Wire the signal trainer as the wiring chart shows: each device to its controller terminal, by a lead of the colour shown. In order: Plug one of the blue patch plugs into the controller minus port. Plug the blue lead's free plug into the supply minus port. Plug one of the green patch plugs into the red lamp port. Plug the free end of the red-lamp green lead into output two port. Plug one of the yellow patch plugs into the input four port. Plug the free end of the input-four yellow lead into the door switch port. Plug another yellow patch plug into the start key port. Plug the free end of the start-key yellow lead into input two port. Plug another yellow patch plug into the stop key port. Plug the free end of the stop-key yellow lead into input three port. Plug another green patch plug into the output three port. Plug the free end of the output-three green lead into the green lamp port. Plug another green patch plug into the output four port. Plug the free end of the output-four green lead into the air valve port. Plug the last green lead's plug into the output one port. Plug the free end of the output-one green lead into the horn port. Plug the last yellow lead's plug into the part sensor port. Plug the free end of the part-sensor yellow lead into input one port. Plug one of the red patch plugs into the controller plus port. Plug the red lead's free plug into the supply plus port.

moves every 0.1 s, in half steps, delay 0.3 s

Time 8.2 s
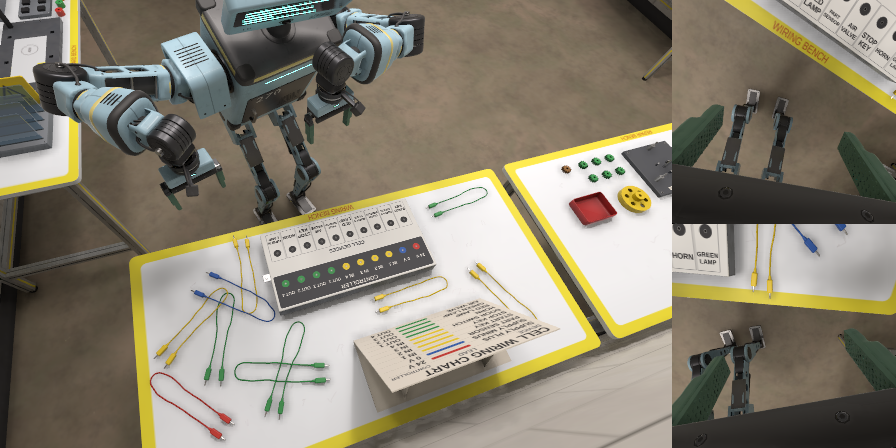C562 R429698371500600500419500441110e361650407 L509688419500600500419500441110e560651475

hold
B504502495
B513508481
B525515463
B536520449
B543523440
B545525436
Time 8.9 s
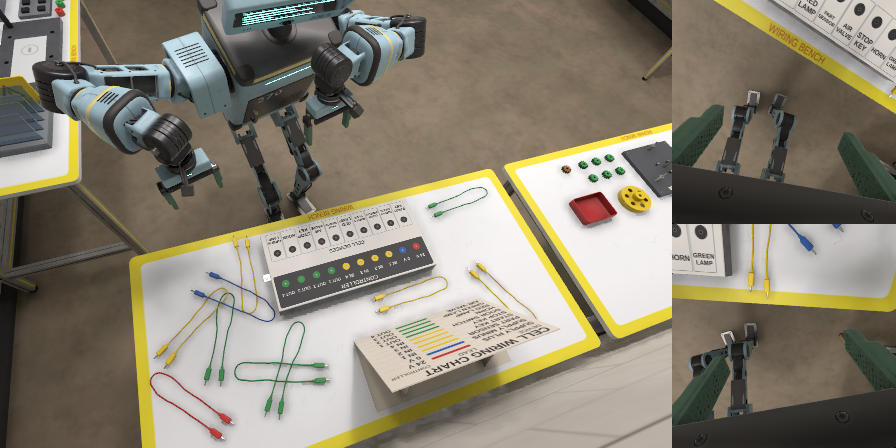C562 R427698371501600500417500444110e361650408 L509687416501600500417500444110e561650471

B543524438
B536520448
B527515461
B514508479
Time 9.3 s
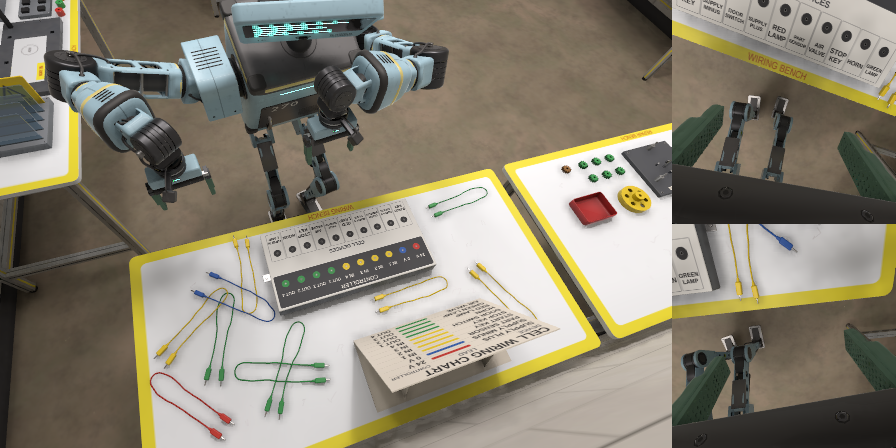C562 R421698368500600500408500460110e362650417 L510688397500600500408500460110e571650444

hold
hold
hold
hold
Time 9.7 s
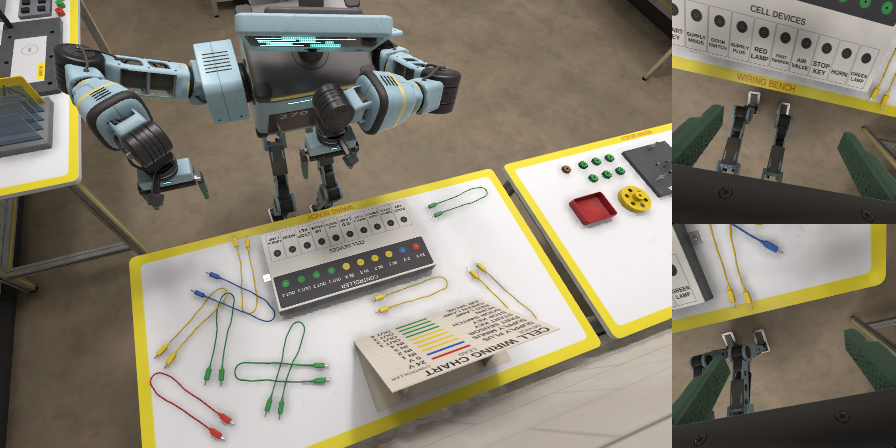C562 R418699366500600500405500469110e364650423 L509688387500600500405500469110e574651425

hold
hold
hold
R502498494498500499500 L515500492494500498500
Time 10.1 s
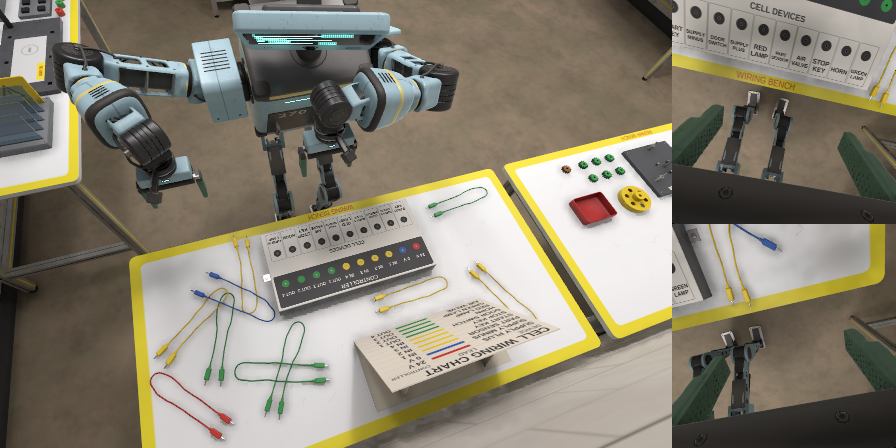C562 R417698367500600500405500469110e364650423 L509688388500600500405500469110e574650425

R507496485494500498500 L535502484489500496500
R511494480492500498500 L547502479485500495500
R511494480492500498500 L553502477483500495500
R512494476490500497500 L559500473481500494500
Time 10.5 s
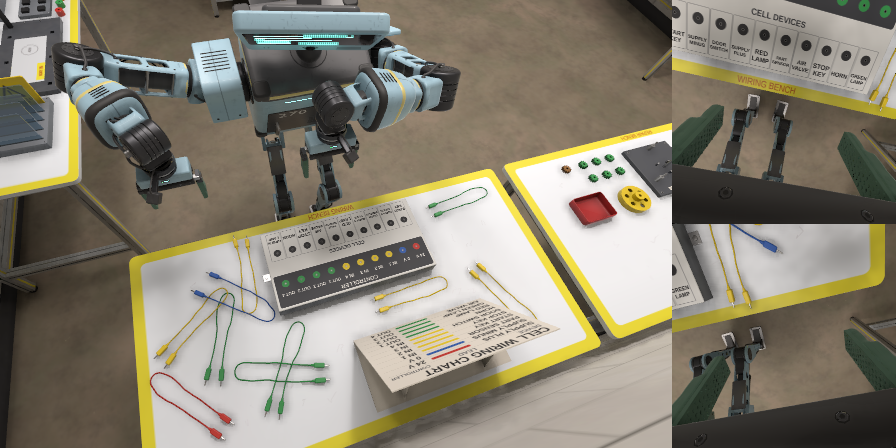C562 R418698366501600498405500469110e364649423 L512688386502600496405500469110e577650426

R513492473489500496500 L565500468477500493500
R514492471489500496500 L569500468476500490500
R514492471489500496500 L574500467476500490500
R514490469487500496500 L576500466475498492500
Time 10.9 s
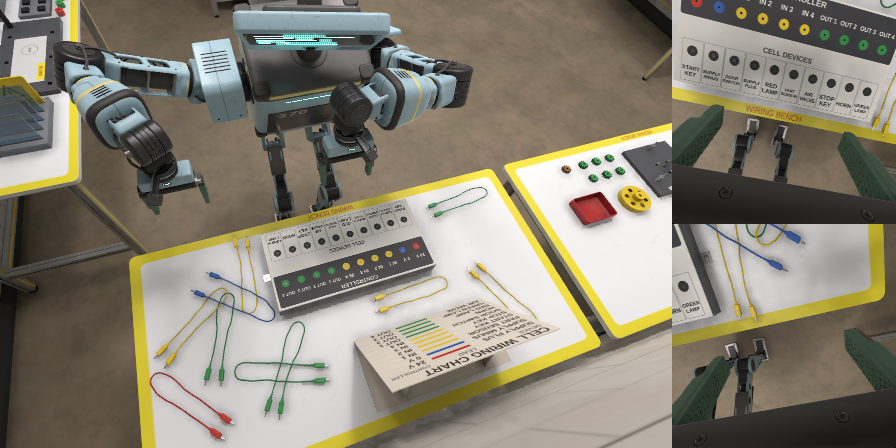C562 R420696361503600491405500469110e366648421 L525688380506598481405500469110e586651430

R515490467487500496500 L576500466475500492500
R514492469489500496500 L576500466473500491500e546504534
R514492471489500496500 L574500467473500491500
R514490471487500496500 L571498468475500492500
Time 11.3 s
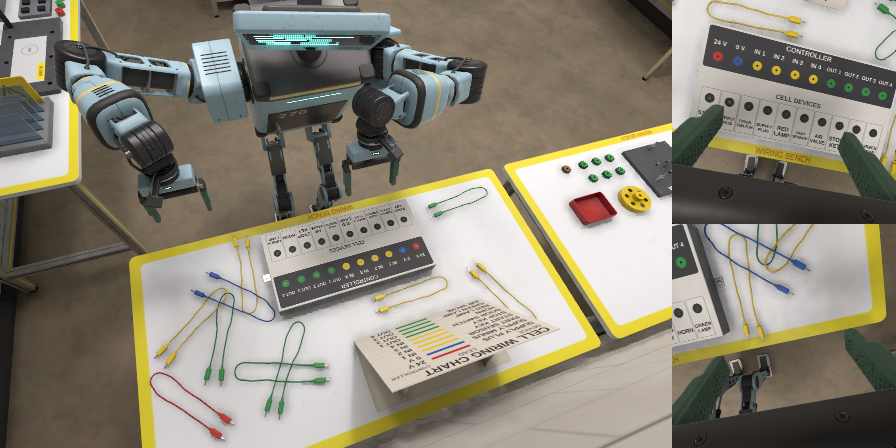C562 R423695354506598482405500469110e368646420 L541688373512592463405500469110e597653436

R515492473489500496500 L567498469478500491500
R512494476490498497500 L560498471480498491500
R509494478490498497500 L555500473481500494500
R509494480491500495500 L547500477485500495500
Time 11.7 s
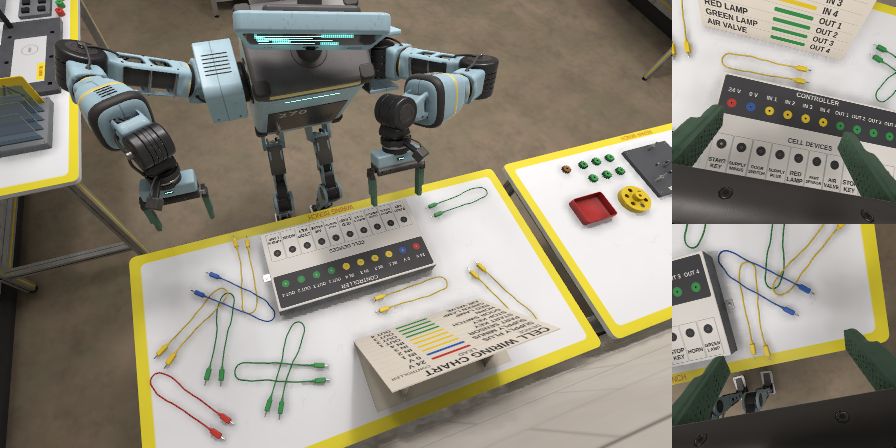C562 R426693348508596474405500469110e369645419 L555688366517584449405500469110e604654442

R507494485 L539498483487500496500
R505496491496500499500 L522498490
hold
hold
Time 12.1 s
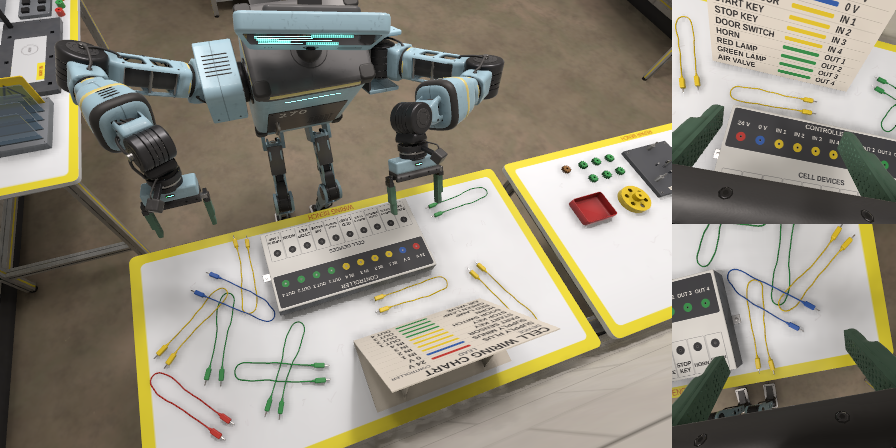C562 R428692344511594468405500468110e370645418 L566688361521576438405500468110e610657446

hold
hold
hold
B500497497
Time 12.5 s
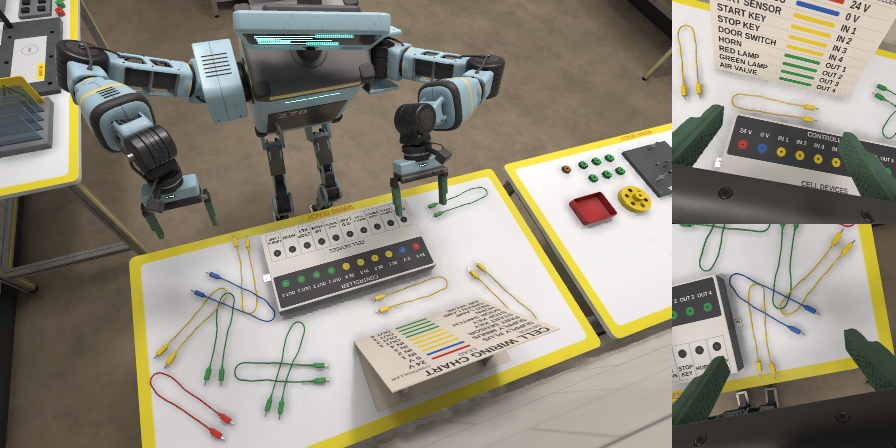C562 R429691343511594467405500468110e371644418 L568688360521574437405500469110e612658448

B501492491
B503487485
L494500498 B504482479
B505477474
B506473469
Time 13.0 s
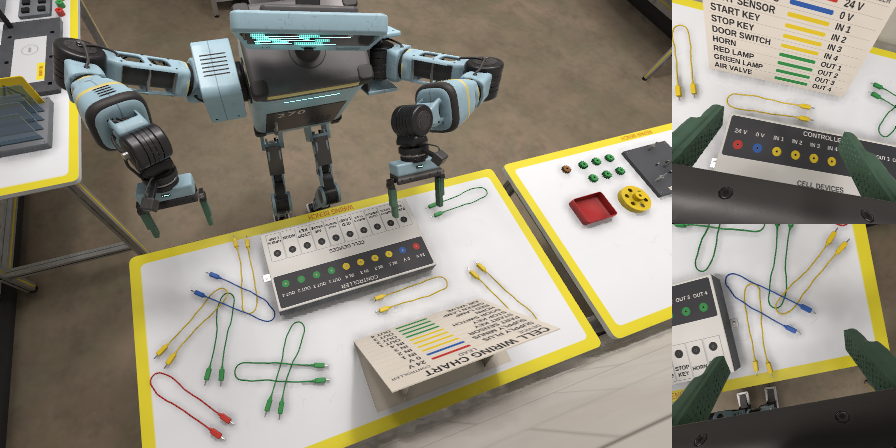C562 R424691343510594467405500470110e368644418 L564688358520574436405500470110e610658445

B507469465
B507467462
B507465460
B507464458
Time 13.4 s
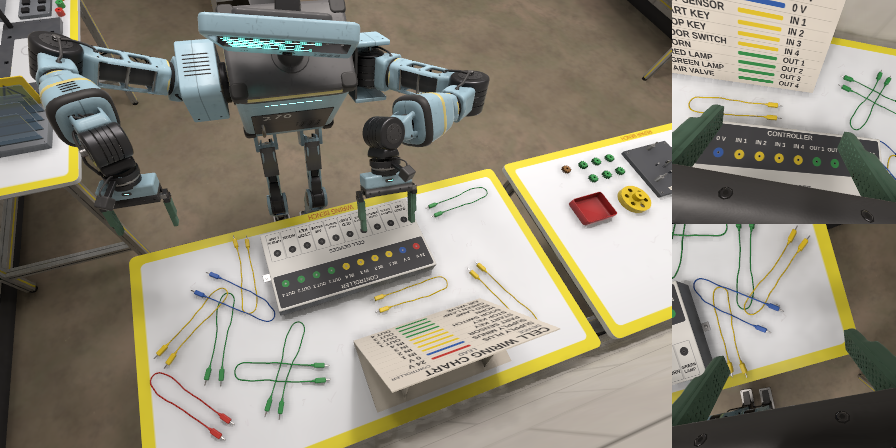C562 R403691343508594466402500478110e354644423 L543688346514574435402500478110e597658431

B507463457
B507464458
B507465460
B506468463
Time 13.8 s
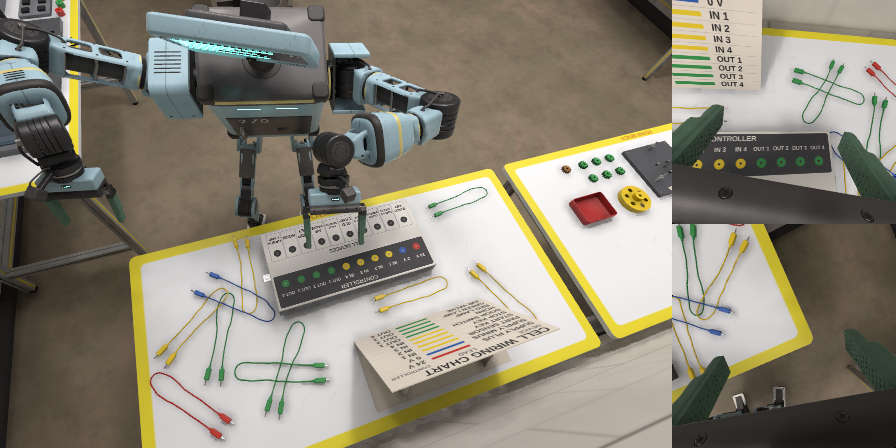C562 R370691347503594466400500490110e333644432 L510688333506575434400500491110e575658411

B506471466
B505474470
B505478475
B504483480
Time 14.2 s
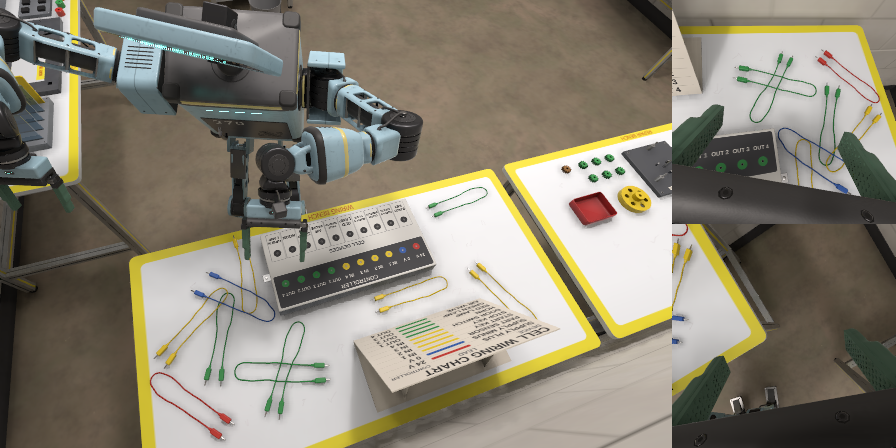C562 R340691355499594465400500502110e313644443 L477688324499575433400500502110e551658393

B503488486
B501494493
hold
hold
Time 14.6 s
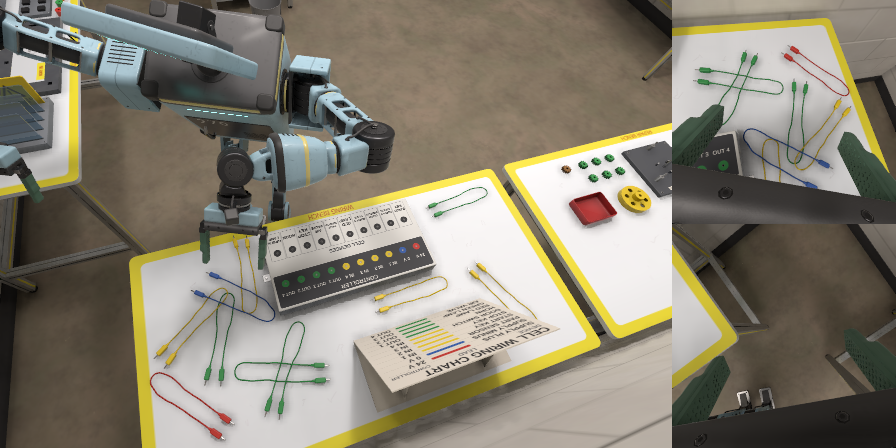C562 R322691361497594466400500509110e301644452 L457688320494575434400500510110e534658383

hold
hold
hold
hold
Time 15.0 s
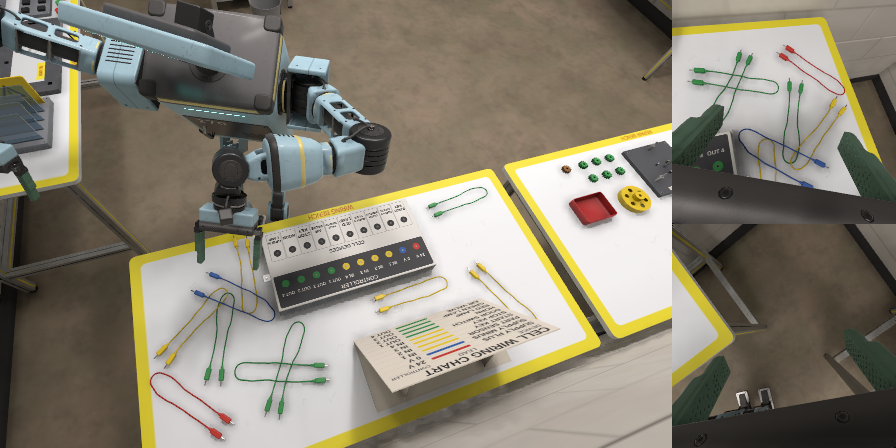C562 R322691362497594466401500510110e299644454 L455688320493574434401500510110e531658382

hold
L499504502503498503489
L497510503507494504478
L497514503511492506500
L497518503514490509486
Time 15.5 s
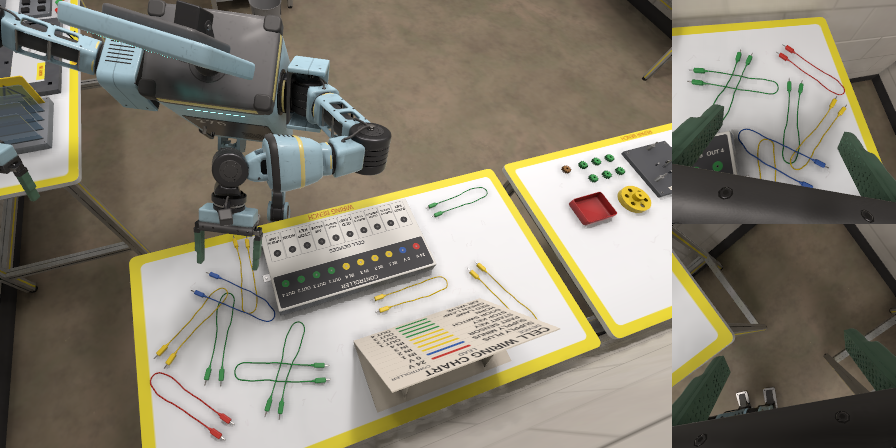C562 R321691362497594466401500510110e299644454 L455688320493574434401500510110e531658382

L496522505517488512500
L495524509519486512489
L495528509523484514500
L494530511524484516490
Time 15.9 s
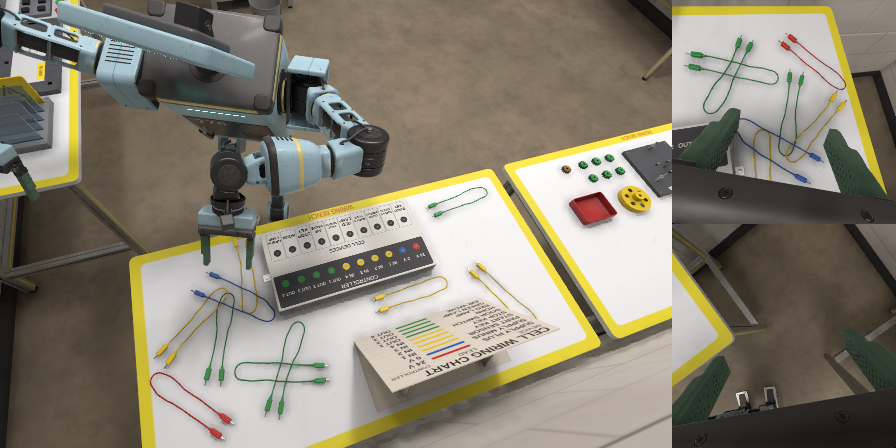C562 R321691362497594466401500510110e299644454 L454691321493579439400495505077e530659381

L493530510524482516500
L493530508524482516489
L493530508524484516500
L493530508524484516489
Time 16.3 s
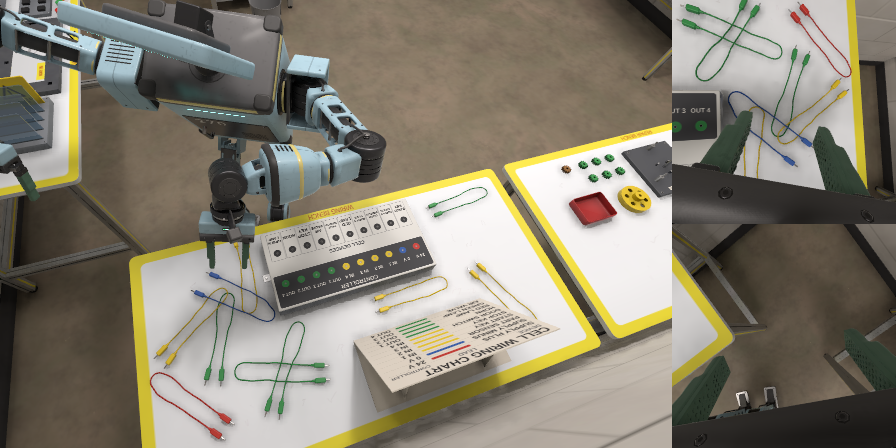C562 R321691362497594466401500510110e299644454 L453696323490587452402485491056e529662379

L493530510525482514500
L493530510527482515494
L493528510526482517500
L493528510524482516500
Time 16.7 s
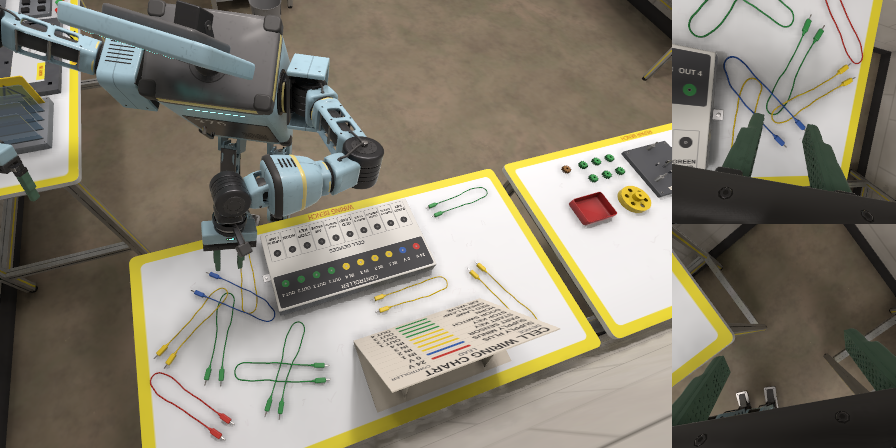C562 R321691362497594466401500510110e299644454 L452704325484594469407475473034e527668377

L493528510524482516500
L491528510524482516500
L491528508524482516500
L491528508524484516500
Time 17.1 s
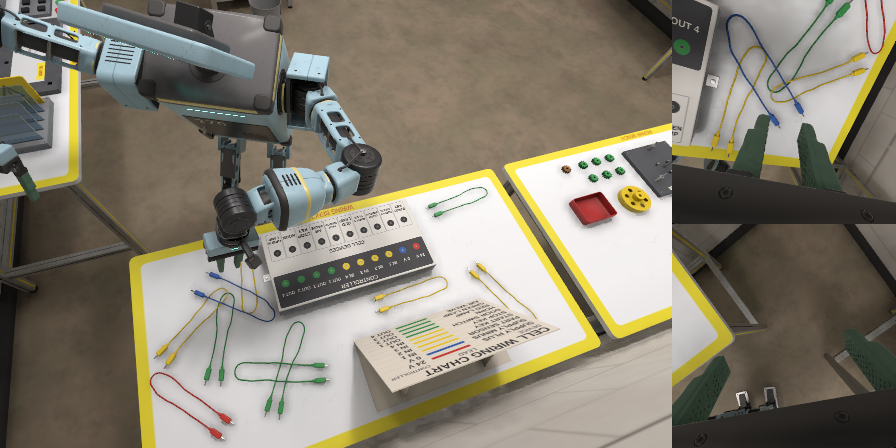C562 R321691362497594466401500510110e299644454 L450709327477596484414472457028e527672376

L491526508524484516500
L491526510524482516500
L491526510524482516500e506522502
Re500500500 L491526510524482516500
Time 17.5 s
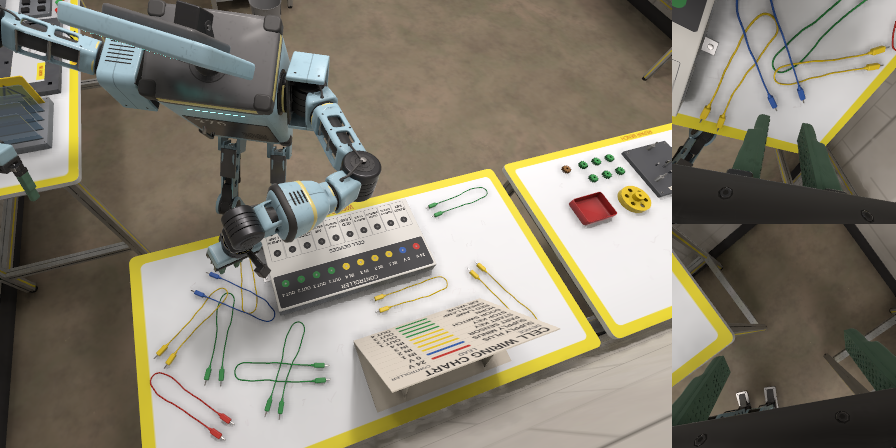C562 R321691362497594466401500510110e299644454 L448715329467594498424472441028e528677375

L491526508524482516500
L491532508527484515500
L489522507524484516500e507522504
L489530509524482516500
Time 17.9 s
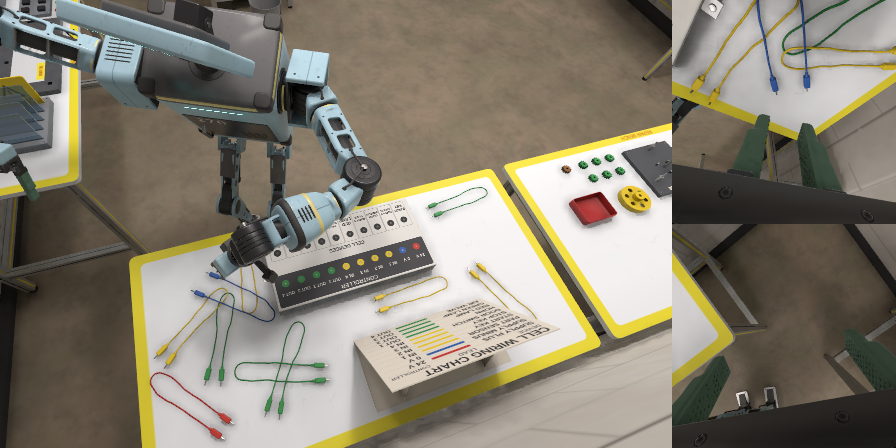C562 R321691362496594466401500510110e299644454 L446721331455589509436476427028e529683376

L491530508524482516500
L489532507524482516500
L487534506524482516500
L487540508524484516500
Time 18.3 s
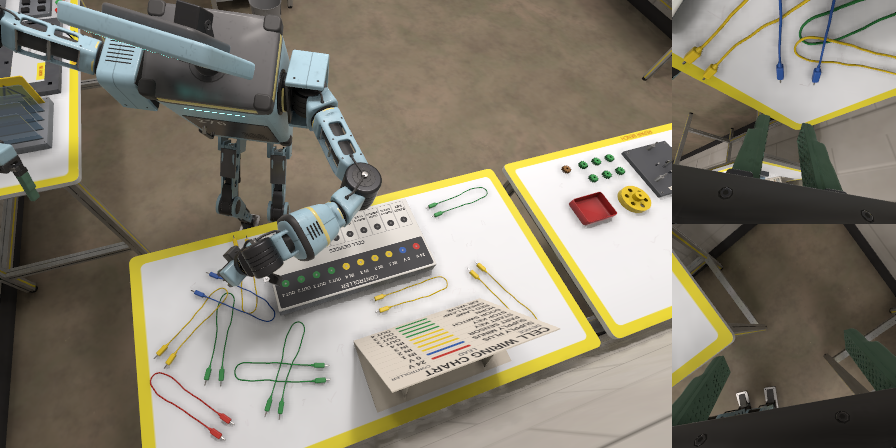C562 R321691362497594466401500510110e299644454 L444728333442579520451486414028e531692376

L485550508519488512500
L486556506512490508500
L484556505
L486552504
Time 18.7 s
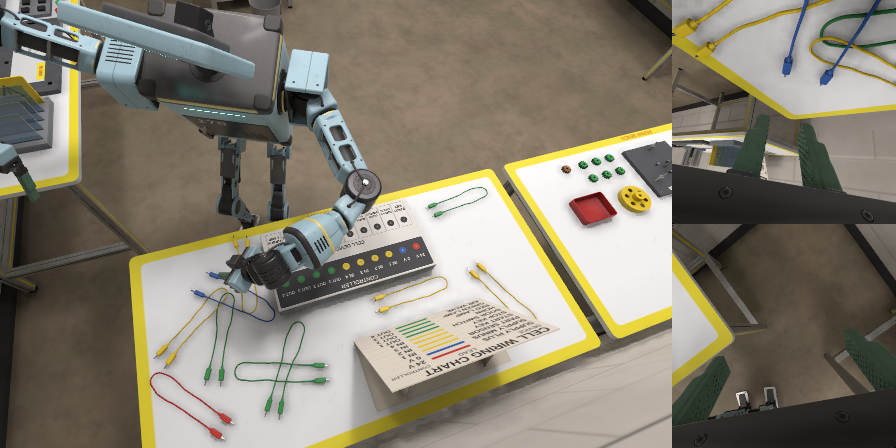C562 R321691362497594466401500510110e299644454 L441735335432568525462496408028e532698378

L489540503500500500500
L493530502
L496516501
hold
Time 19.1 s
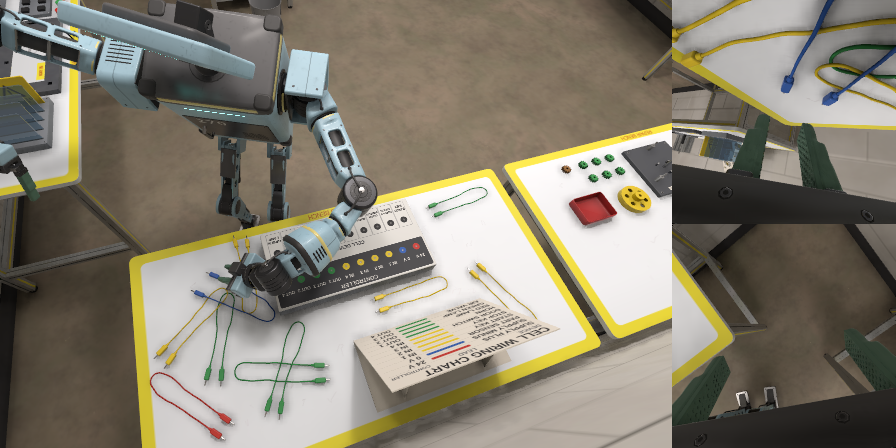C562 R321691362497594466401500510110e299644454 L438747336428564526466500406028e530706378

L500500500
hold
L500500500
L495506503
L488512505
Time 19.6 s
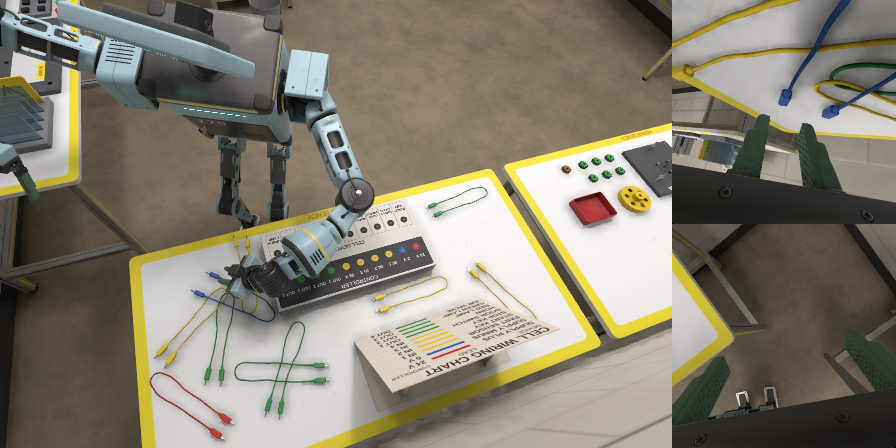C562 R321691362497594466401500510110e299644454 L437751336428564526466500406028e529708378

L483518507500502500500
L481520507
L479522508502502501500
L476524509
L476524509500502500500
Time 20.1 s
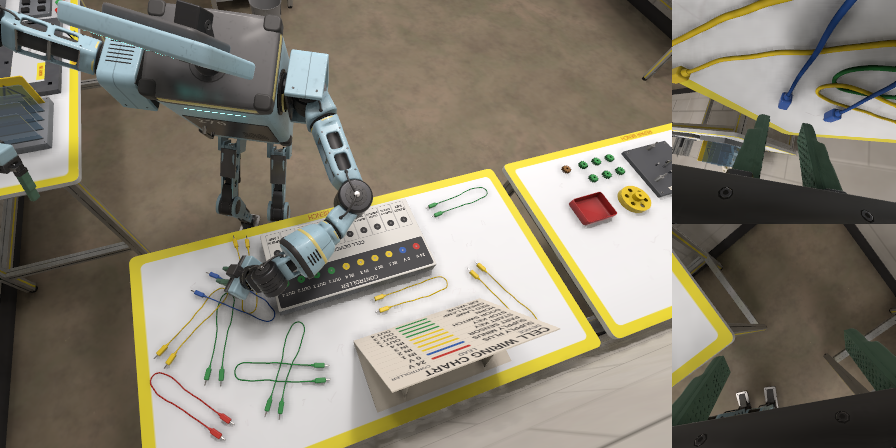C562 R321691362497594466401500510110e299644454 L435753337428564526466500406028e527709378

L480520508e489504496
L484516505
L486514504
L491512503
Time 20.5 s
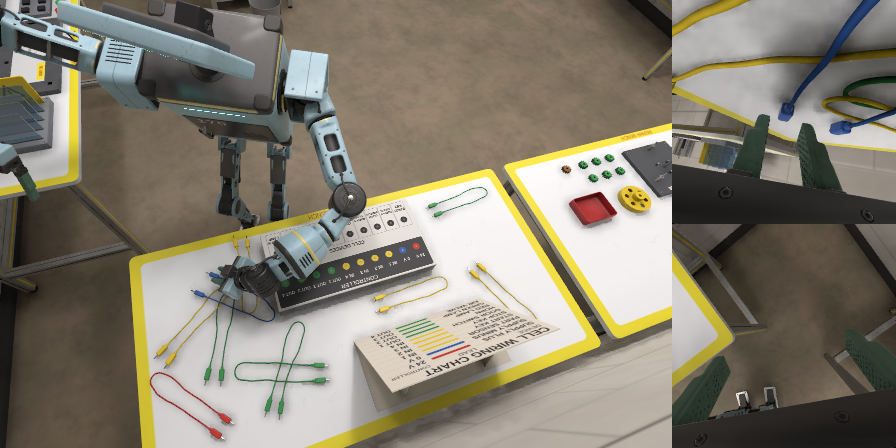C562 R321691362497594466401500510110e299644454 L430758339428564528464501407028e524712377

L495508503
hold
hold
L500500500500500500472
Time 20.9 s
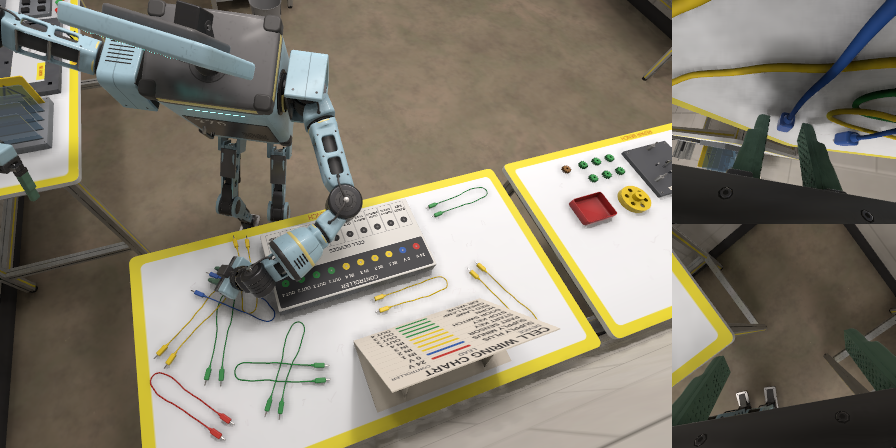C562 R321691362497594466401500510110e299644454 L427762340429564528464500407028e522713377

hold
hold
hold
hold
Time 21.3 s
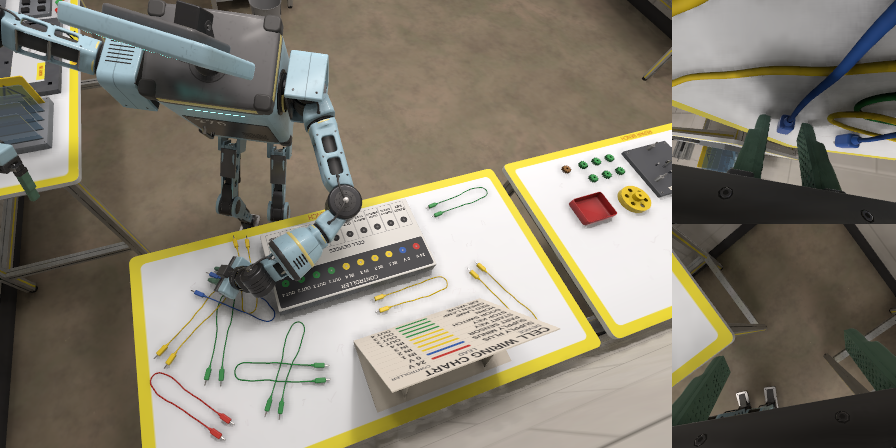C562 R321691362497594466401500510110e299644454 L427762340429564528464500407020e521713377

hold
R502502501500498500500 L501486498
R504502499500496500500 L501472498
R506504500498492499500 L501456496
